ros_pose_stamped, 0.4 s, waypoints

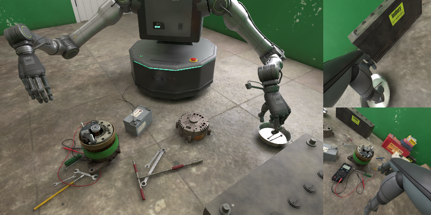R 679 -429 293, 0 1 -100, 71 70 0, 114, tips 18 -13 147, 25 124 148, 5 125 149, -15 125 145, -33 123 122. L 504 550 111, 0 0 -100, -88 -47 0, 40, tips 16 -16 140, 17 -96 142, 8 -51 88, -12 -48 79, -25 -47 71. Camera 1265 258 761, -76 -21 -62, -25 97 -3
right_pose: {position: {x: 0.6791, y: -0.4287, z: 0.2925}, orientation: {x: -0.385, y: -0.923, z: -0.002, w: 0.002}}
right_gripper: {position: 0.1142}
right_thumb: {thumb_x: 0.0178, thumb_y: -0.0127, thumb_z: 0.1470}
right_index: {index_x: 0.0251, index_y: 0.1241, index_z: 0.1484}
right_middle: {middle_x: 0.0047, middle_y: 0.1247, middle_z: 0.1491}
right_ring: {ring_x: -0.0149, ring_y: 0.1251, ring_z: 0.1447}
right_little: {little_x: -0.0334, little_y: 0.1230, little_z: 0.1224}
left_pose: {position: {x: 0.5040, y: 0.5502, z: 0.1108}, orientation: {x: -0.859, y: 0.512, z: 0.002, w: 0.000}}
left_gripper: {position: 0.0399}
left_thumb: {thumb_x: 0.0159, thumb_y: -0.0162, thumb_z: 0.1403}
left_index: {index_x: 0.0175, index_y: -0.0963, index_z: 0.1416}
left_middle: {middle_x: 0.0077, middle_y: -0.0515, middle_z: 0.0880}
left_ring: {ring_x: -0.0120, ring_y: -0.0483, ring_z: 0.0787}
left_little: {little_x: -0.0251, little_y: -0.0466, little_z: 0.0712}

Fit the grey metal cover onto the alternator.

right_pose: {position: {x: 0.6789, y: -0.4287, z: 0.2927}, orientation: {x: -0.385, y: -0.923, z: -0.003, w: 0.002}}
left_pose: {position: {x: 0.5161, y: 0.5083, z: 0.1262}, orientation: {x: -0.784, y: 0.621, z: -0.001, w: -0.001}}
left_gripper: {position: 0.0636}
left_thumb: {thumb_x: 0.0196, thumb_y: 0.0013, thumb_z: 0.1477}
left_index: {index_x: 0.0177, index_y: -0.1136, index_z: 0.1490}
left_middle: {middle_x: 0.0076, middle_y: -0.0515, middle_z: 0.0881}
left_ring: {ring_x: -0.0121, ring_y: -0.0481, ring_z: 0.0780}
left_little: {little_x: -0.0247, little_y: -0.0468, little_z: 0.0713}
